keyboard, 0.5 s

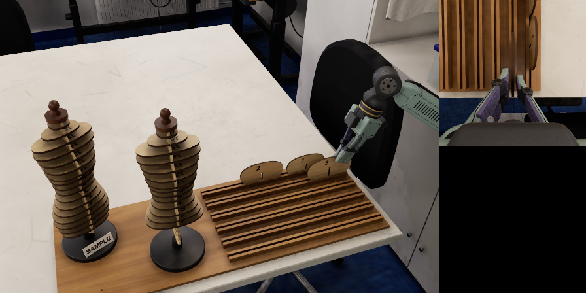R 352 857 1033, -36 93 -12, -30 0 95, 12. Base. Camera 950, 0 62 78, 100 0 0

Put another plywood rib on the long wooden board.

> a58 r33 s55 i11 q1 j4
